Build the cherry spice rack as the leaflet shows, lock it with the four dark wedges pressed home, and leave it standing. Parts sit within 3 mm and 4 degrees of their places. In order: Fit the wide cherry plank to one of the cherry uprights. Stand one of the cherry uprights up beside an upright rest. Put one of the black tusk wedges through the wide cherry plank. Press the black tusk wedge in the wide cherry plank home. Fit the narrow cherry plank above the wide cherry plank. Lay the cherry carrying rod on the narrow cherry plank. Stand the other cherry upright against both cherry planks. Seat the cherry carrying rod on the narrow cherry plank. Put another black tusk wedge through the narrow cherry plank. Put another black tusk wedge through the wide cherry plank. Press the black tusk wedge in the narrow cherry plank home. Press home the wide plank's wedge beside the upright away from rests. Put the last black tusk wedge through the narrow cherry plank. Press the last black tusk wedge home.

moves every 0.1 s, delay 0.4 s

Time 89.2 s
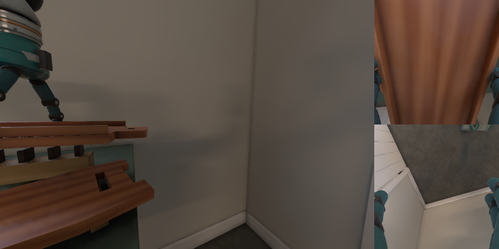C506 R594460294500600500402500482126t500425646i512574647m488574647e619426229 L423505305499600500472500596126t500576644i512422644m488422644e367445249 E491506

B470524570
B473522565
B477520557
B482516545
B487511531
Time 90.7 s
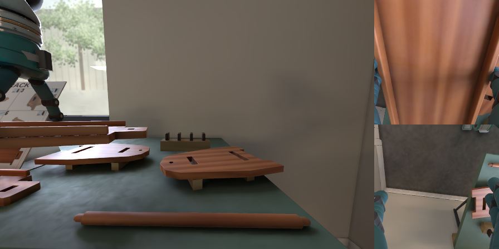C506 R596460290500600500401500485126t500425646i512574647m488574647e621426224 L426505306500600500474500597126t500576644i512422644m488422644e371445256 E491506

Rt500485491i500516492m500516492
Rt500478484i500524486m500524486
Rt500478483i500523485m500523485
Rt500486488i500515489m500515489
hold
hold
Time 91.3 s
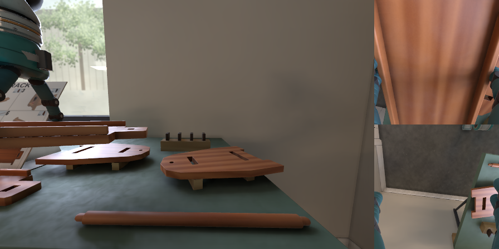C506 R596460290500600500401500485126t500408635i512592637m488592637e621426224 L426505306500600500474500597126t500576644i512422644m488422644e371445256 E491506

hold
R497502501500498500500t500505504i500494503m500494503e503503505
R493504503500496500500
R488507506500493500500t500505504e506506514
R483510508500491500500t500504504i500496502m500496502
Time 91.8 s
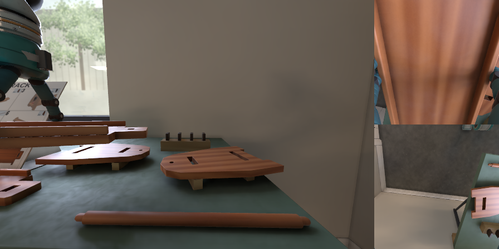C506 R596460290500600500401500485126t500398626i512602629m488602629e621426224 L426505306500600500474500597126t500576644i512422644m488422644e371445256 E491506

R477512512500488500500t500505503
R472515515500485500500t500502502
R468517517500483500500t500505504i500496503m500496503e509515545
R467518518500483500500t500499500i500499500m500499500e511526557
R472516515500485501500e508533558
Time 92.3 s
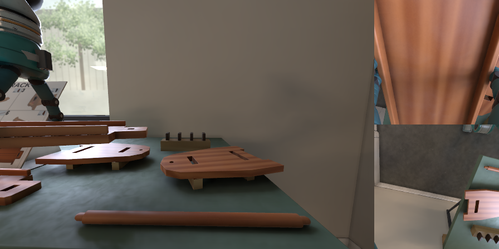C506 R588464294501600500404501471126t500405632i512594634m488594634e624428232 L426505306500600500474500597126t500576644i512422644m488422644e371445256 E491506

R478513511500488501500e505543559
R480511509500489501500e498542556
R476512512500488501500e490533552 Li500517506m500525507
R470515515500484500500i500501500m500501500e483525549
R466517516500482500500e479516543
